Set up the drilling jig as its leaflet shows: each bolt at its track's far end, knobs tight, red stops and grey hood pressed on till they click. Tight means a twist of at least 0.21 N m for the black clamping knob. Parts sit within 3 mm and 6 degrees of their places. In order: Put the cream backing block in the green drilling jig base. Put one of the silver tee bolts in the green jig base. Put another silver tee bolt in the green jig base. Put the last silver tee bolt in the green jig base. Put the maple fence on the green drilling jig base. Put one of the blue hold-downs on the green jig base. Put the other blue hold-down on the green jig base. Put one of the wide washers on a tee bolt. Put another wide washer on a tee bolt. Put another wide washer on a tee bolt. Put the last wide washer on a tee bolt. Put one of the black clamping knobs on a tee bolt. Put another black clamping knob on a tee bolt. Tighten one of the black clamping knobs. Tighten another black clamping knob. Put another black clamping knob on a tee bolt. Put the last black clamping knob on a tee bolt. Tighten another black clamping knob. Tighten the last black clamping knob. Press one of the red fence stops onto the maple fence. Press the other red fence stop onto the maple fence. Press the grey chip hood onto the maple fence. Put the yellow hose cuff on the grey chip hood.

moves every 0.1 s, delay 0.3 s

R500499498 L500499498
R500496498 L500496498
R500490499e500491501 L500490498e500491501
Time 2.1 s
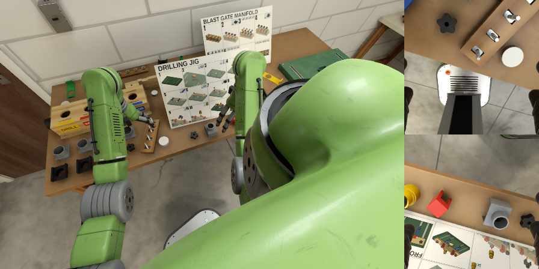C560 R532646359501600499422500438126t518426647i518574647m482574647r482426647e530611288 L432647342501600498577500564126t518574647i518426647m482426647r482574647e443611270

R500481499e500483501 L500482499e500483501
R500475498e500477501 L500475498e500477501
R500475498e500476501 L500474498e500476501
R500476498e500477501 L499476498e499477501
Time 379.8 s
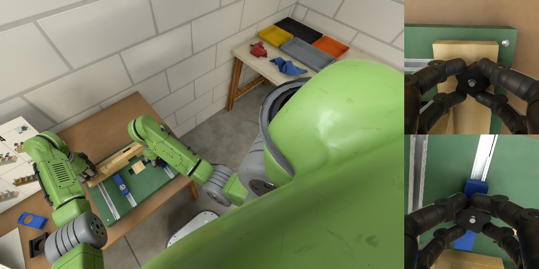C560 R452682328501600499434500425002t519489645i518506643m482518647r482486646e514633287 L377683313502600501443501582010t519513645i518487645m482487645r482511645e425622251

R500499501500556501500 L500498499500556501500
R501499501501556500500 L500498499500557501500
R501499501501556500500 L501498500500557500500
R501499501500556500500 L500498500500556500500
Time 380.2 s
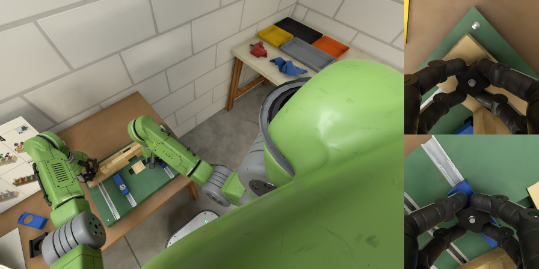C560 R451682327500600498400500496002t519489645i518506643m482518647r482486646e514635288 L378683313502600499521500598010t519513645i518487645m482487645r482511645e425620251

R502499501500556500500 L500498500500556500500
R502499501501556500500 L500498500500556500500
R501499501501549500500 L501498500500550500500
R501499501500529500500 L501498500501529500500
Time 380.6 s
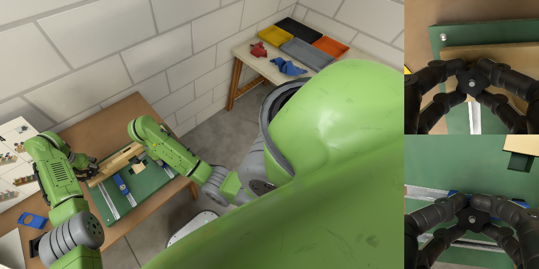C560 R449682327499600499429500570002t519489645i518506643m482518647r482486646e514637288 L379683313501600498586500551010t519513645i518487645m482487645r482511645e426618251

L501498500500510500500
hold
R502499500
Rt499507497i501495498m501484494r501511496 Lt499491496i500515494m500513495r500486494
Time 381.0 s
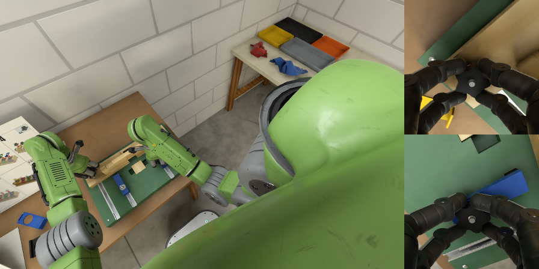C560 R449682328499600499478500597002t519489645i518506643m482518647r482486646e514639288 L379683313500600498600500497010t519513645i518487645m482487645r482511645e426616251

Rt500502499i500499499m500496499r500503499 Lt499497498i500507497m500505497r500495497
Rt500499500i500501500m500501500r500499500 Lt499508501i500494501m500493501r500507501
Rt500499500i500502500m500501500r500499500 Lt499513502i500487502m500487502r500514502
Rt500498500i500502500m500501500r500499500 Lt499513501i500486501m500486502r500515502
Rt500498500i500503501m500502500r500498500 Lt499511501i500491501m500491501r500514501
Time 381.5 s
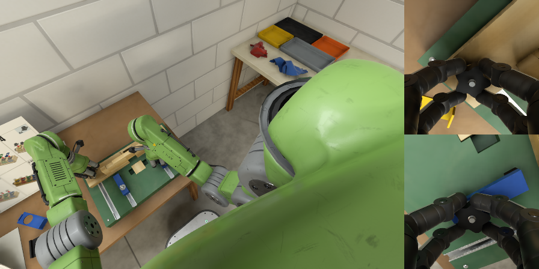C560 R449682328499600500477500597004t519487646i518507643m482519647r482484646e514639288 L379683313500600498600500497013t519515645i518486645m482486645r482513645e425616251

Rt500492500i500511501m500506499r500493499 L502499499t500505500i500497500
Rt499488501i500520503m500511499r500488500 Lt500499500m500499500r500501500
Ri500523503m500511499r500492500 Lr500498500
Ri500520503m500504500 Lr500497500
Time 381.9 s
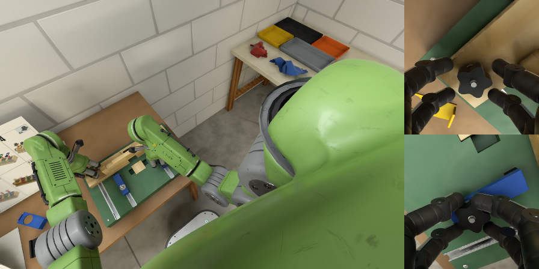C560 R449682328499600500477500597009t519484646i518509643m482522647r482482646e514639288 L379683313500600498600500497040t518529647i518473647m482473646r482529647e425615251

Ri500505501m500498500 L501497499
Ri500497500m500496500 L501491499
Ri500494500 L502485498
L502485498
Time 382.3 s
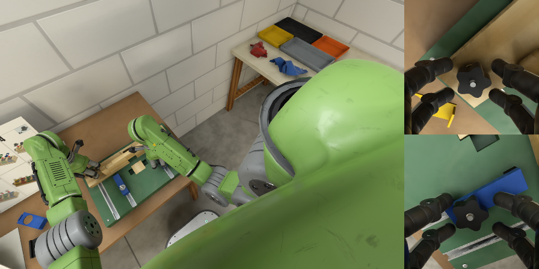C560 R449682328499600500477500597042t518474647i518532646m482530646r482474646e513639288 L379683313500600498600500497037t518527647i518473647m482473646r482527647e425615251

R501499499500494500500 L502490499500493500500
R501499499500475500500 L501494500500473500500
R500499500500457500500 L501497500500454500500
R500499500500448500500 L501499499500446500500
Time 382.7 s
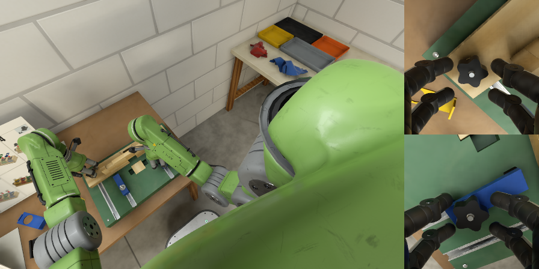C560 R449682328499600500474500597037t518474647i518527646m482527646r482474646e513639288 L380678312500600498600500500037t518527647i518473647m482473646r482527647e426614251

R501500499500447500500 L501500499500444500500
R501500499500447501500 L501499499500444500500
R501499499500447501500 L501499499500444500500
R501499499500448500500e500492500 L501499499500444500500
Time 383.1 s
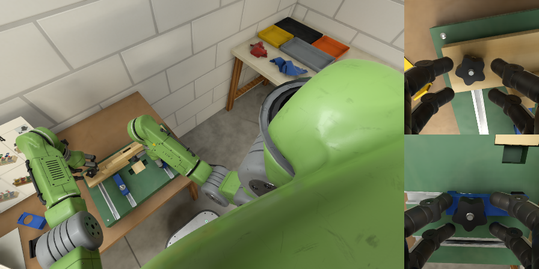C560 R450682327500600499418500558037t518474647i518526647m482527646r482474646e514637288 L379677313501600498574500567037t518527647i518473647m482473646r482527647e426616251

R501500500500448500500 L501499499500444500500
R500500499500447500500 L500499499500445501500
R500499500500447500500 L500499499500445500500
R501499499500447500500 L501500500500444500500
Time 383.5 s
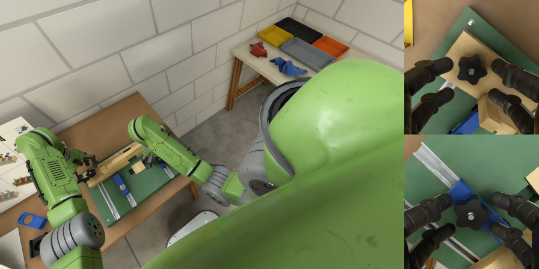C560 R451682327500600498400500494037t518474647i518526647m482527646r482474646e514636288 L378677313502600500511500599037t518527647i518473647m482473646r482527647e426618251

R502500499500448500500 L501500500500444500500
R501499499500448500500 L501499499500444500500
R501499499500447500500 L501499499500444500500
R501499499500447501500 L501499499500444500500
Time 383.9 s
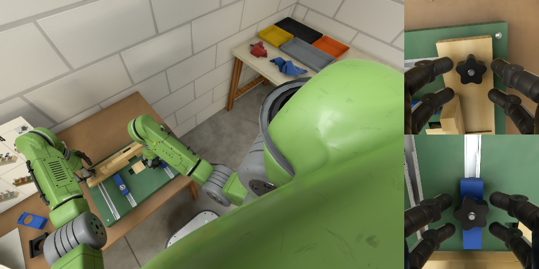C560 R452682328501600499440500420037t518474647i518526647m482527646r482474646e514633287 L377677313502600501428500570037t518527647i518473647m482473646r482527647e426622251

R501500499500447501500 L501500499500445500500
R501500500501447500500 L501499500500445500500
R501499500501448500500 L501499500500444500500
R501499499500448500500 L501499500500444500500
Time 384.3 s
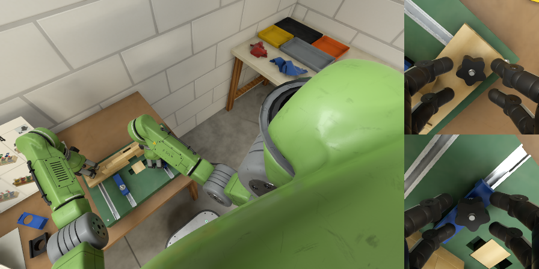C560 R453682329501600499513499401037t518474647i518526647m482527646r482474646e515631287 L377677311500600502400500495037t518527647i518473647m482473646r482527647e425624251

R501500499500447500500 L501499499500444500500
R501500499500447500500 L500499499500444500500
R501499500500448500500 L500499499500445500500
R500499500500448500500 L501499499500445500500
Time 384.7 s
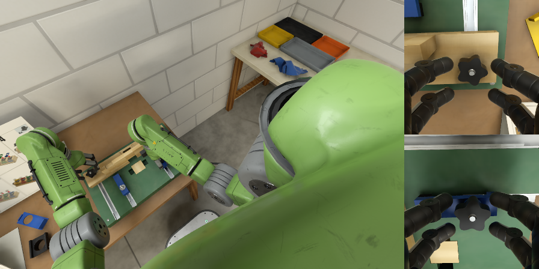C560 R452682330501600501579499438037t518474647i518526647m482527646r482474646e515629287 L378677311498600501435500424037t518527647i518473647m482473646r482527647e425625251

R500500499500447500500 L501499499500444500500
R501500499500447501500 L501500499500444500500
R501499499500447501500 L500499500501444500500
R501499500500448500500 L501499499501445500500
